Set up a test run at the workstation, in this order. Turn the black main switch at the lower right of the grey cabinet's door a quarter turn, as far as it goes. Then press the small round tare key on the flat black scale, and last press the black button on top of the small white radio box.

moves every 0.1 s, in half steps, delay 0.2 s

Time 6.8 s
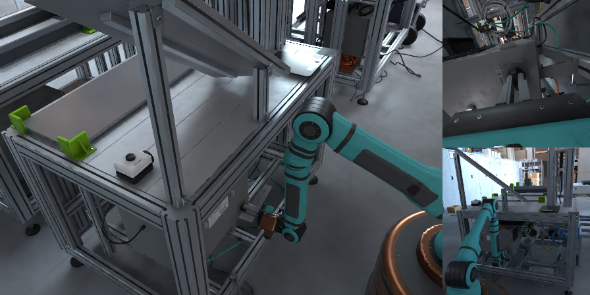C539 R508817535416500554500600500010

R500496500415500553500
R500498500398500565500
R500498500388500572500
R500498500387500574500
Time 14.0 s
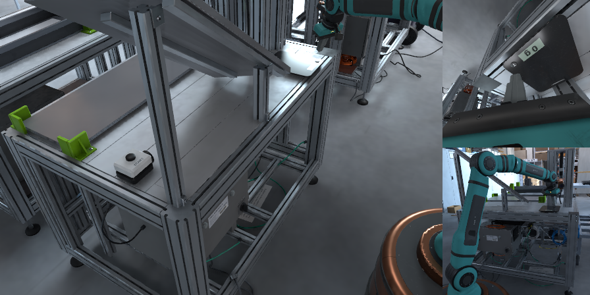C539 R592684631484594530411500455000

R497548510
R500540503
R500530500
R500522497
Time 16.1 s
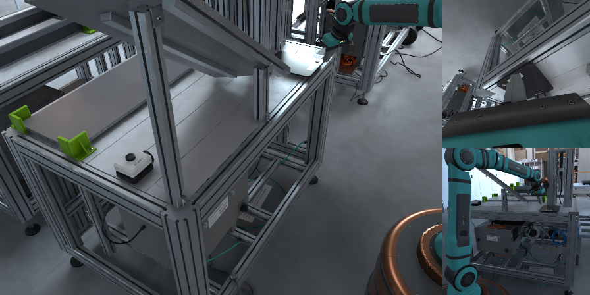C539 R592680595480592533415500447000

R454494360500478503500
R450494362500478503500
R445494366500476503500
R441496368500476503500
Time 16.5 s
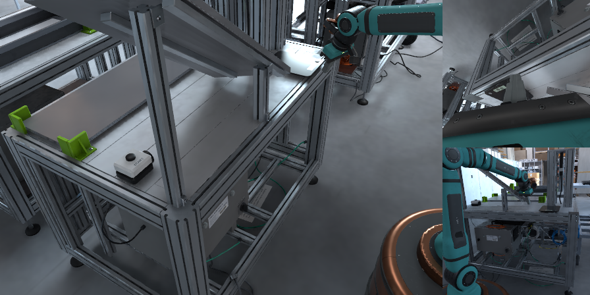C539 R585679572475592532422501438000

R435496368499474502500
R432496369499474502500
R428494371499472502500
R427496372500472503500
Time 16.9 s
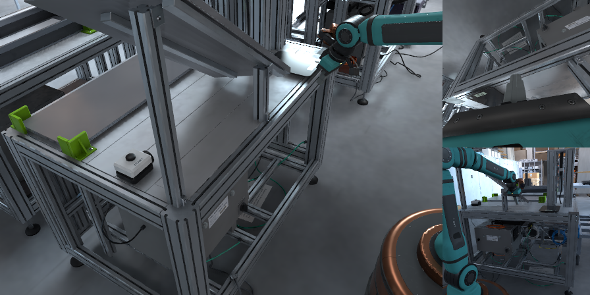C539 R575678550471591529431501428000

R426496374500472503500
R423496374499472502500
R422496376499470502500
R419496376499470502500
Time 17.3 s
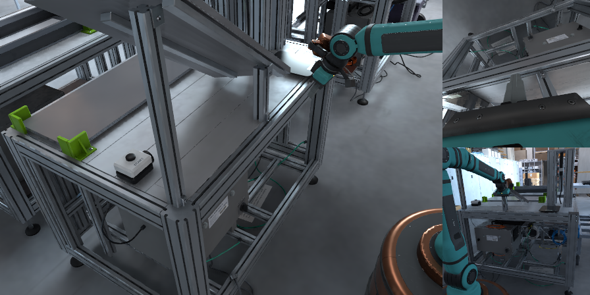C539 R563678529466591524443501418000

R418496378499472502500
R418496378499472502500
R418496378499472502500
R418496378499472502500
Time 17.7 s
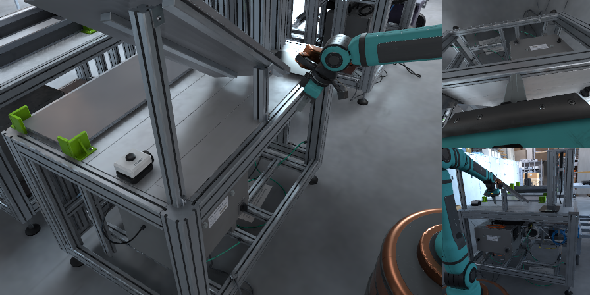C539 R550678509463591519457501410000

R414496380499474502500
R411498383498474503500
R406498386498476503500
R404498389498476503500
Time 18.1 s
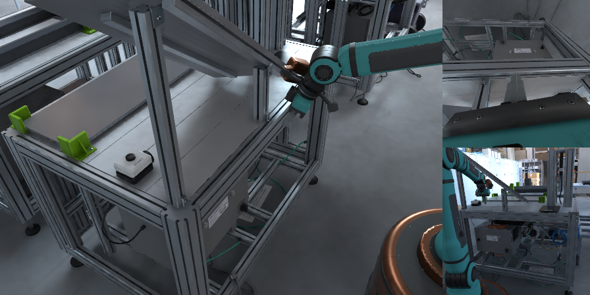C539 R536678489460591513471501404000

R396496396499478502500
R391496402499480502500
R382496413499482502500
R377498424499484502500
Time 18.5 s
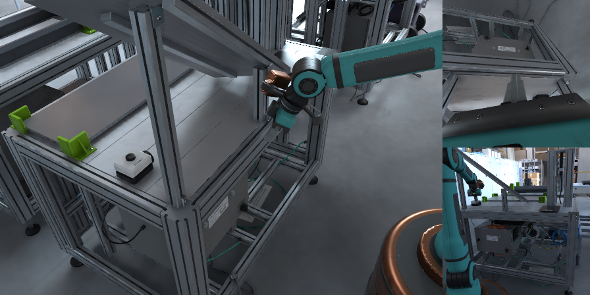C539 R520678471458590507484501401000

R369498444498486503500
R363498464499490504500
R359498492
R361498516
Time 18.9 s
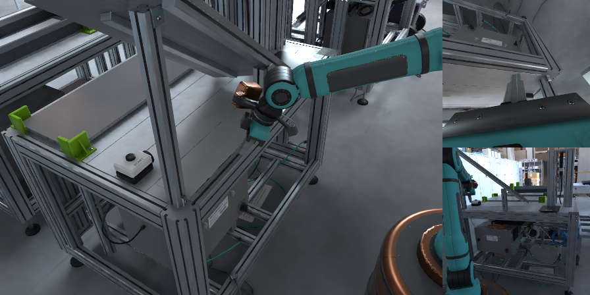C539 R500678459457590503493500400000

R364498538499502504500
R370498553
R370496559
R370496559500502503500
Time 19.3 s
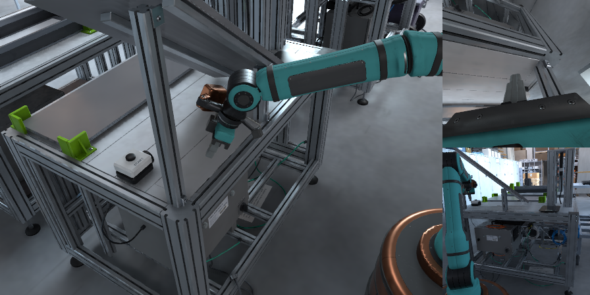C539 R476678461456590503494500400000

R368496552
R367496541500500503500
R364494528500496500500
R365492517500494500500
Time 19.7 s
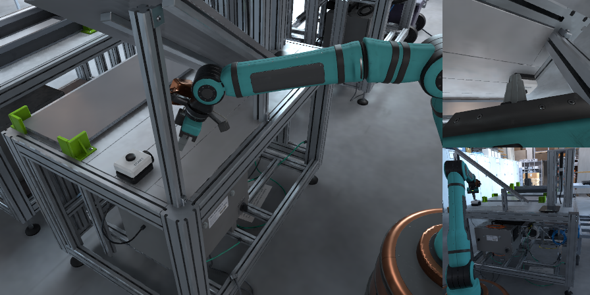C539 R454678471456590503493500400000

R375492504500492500500
R390492495500492500500
R413492488500492500500
R436492488500494500500
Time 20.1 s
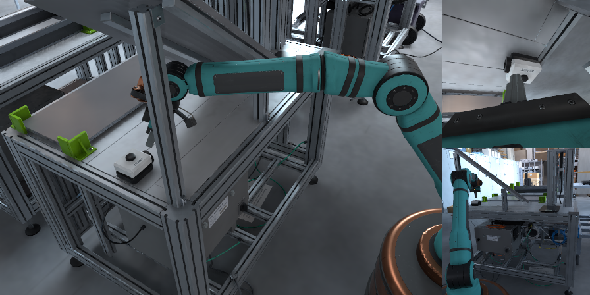C539 R432677473456590502496500400000

R465494490500496500500
R484494495
hold
hold
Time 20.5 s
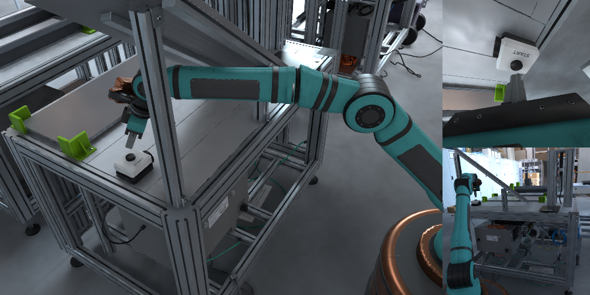C539 R422677472457590500500500400000

R503496500
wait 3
R505494504
hold
hold
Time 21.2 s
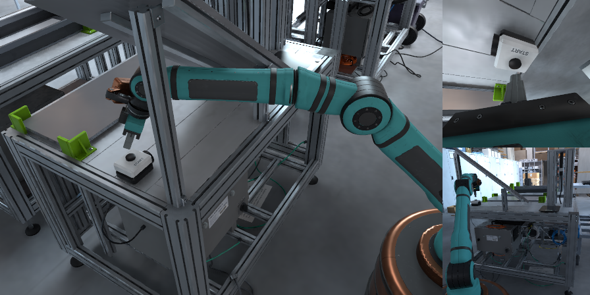C539 R421677471457590500500500400000

R504496501
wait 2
R497510498
R491522495
R491534495
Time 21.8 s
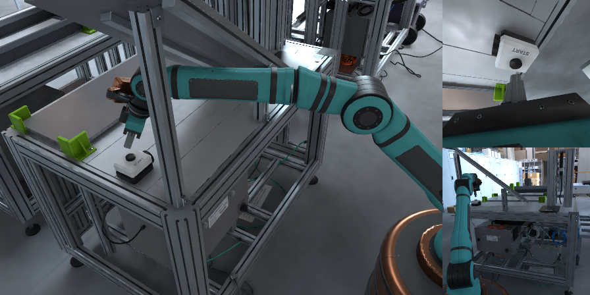C539 R422677472457590500500500400000

R495532496
R501528498
R503522500
R503520500
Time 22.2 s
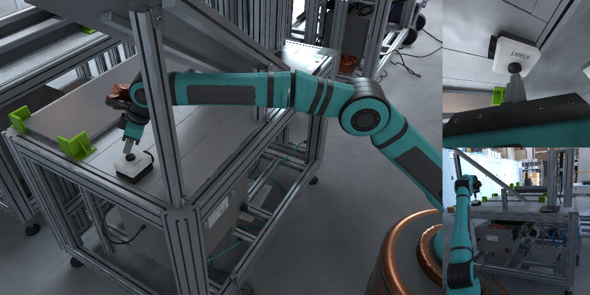C539 R420683471457590500500500400000

R502516501
R502510501
R502508501
hold
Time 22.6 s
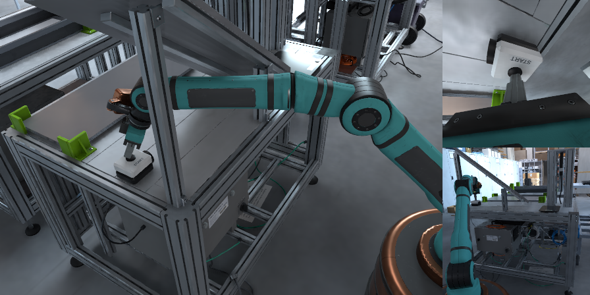C539 R420685471456590500500500400000

hold
R504488501
R512468501
R537454508500502500500
R567450514500504503514
R600462518500508503508
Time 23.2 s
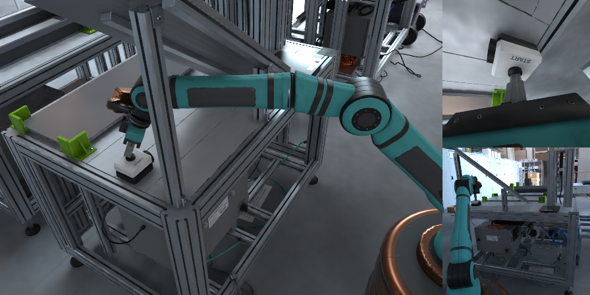C539 R421682471457590500500500400000

R624478513500510503517
R639490504500510503500
R645494494500508503530
R644496481
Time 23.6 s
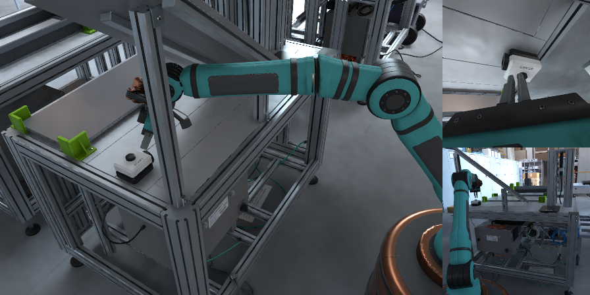C539 R439678473455589502495500400018

R641498465500502500523
R638498453
R634496442500498497526
R630496437500496497500
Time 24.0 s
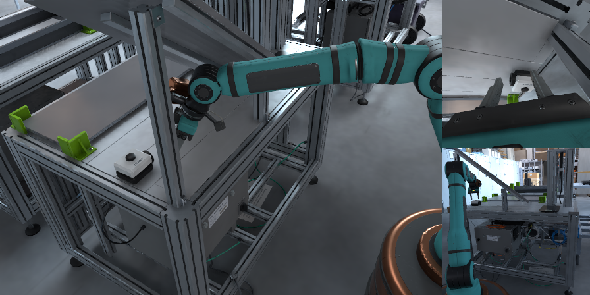C539 R462678469454589503493500400060

R627496434500496497520
R618496440500494497500
R606496446500496497508
R584496457498496496500
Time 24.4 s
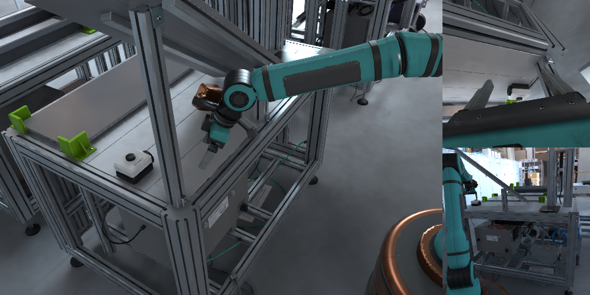C539 R483678458455589503495500400101

R563496468
R539496480
R520498490
hold
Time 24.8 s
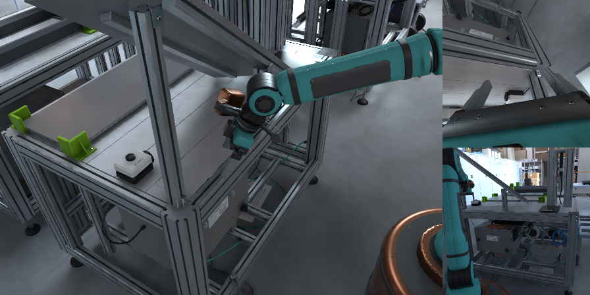C539 R495678452456590501497500400110

hold
hold
hold
hold
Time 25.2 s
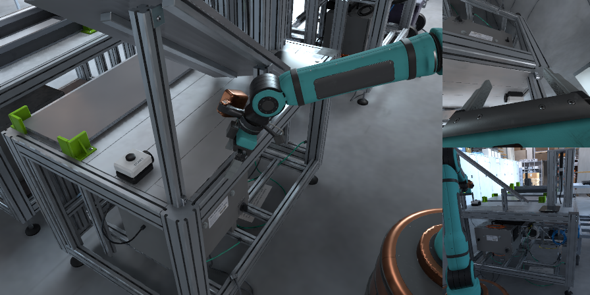C539 R495678451456590501497500400110

hold
hold
hold
hold
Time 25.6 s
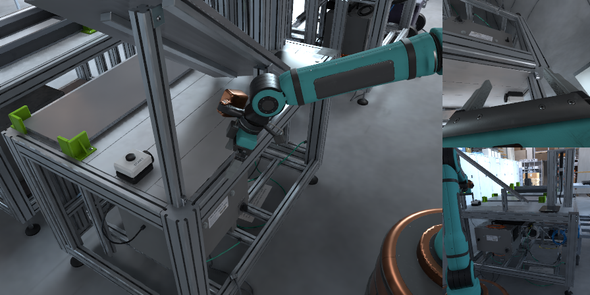C539 R495678451456590501497500400110

hold
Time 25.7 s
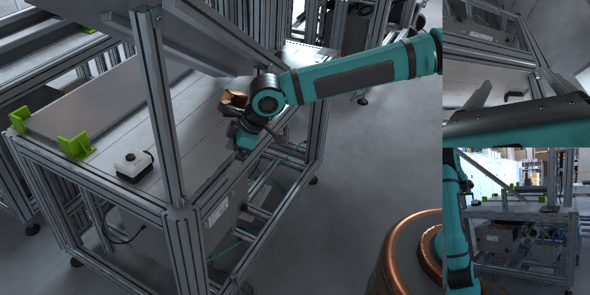C539 R495678451456590501497500400110

hold
hold
hold
hold
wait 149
done
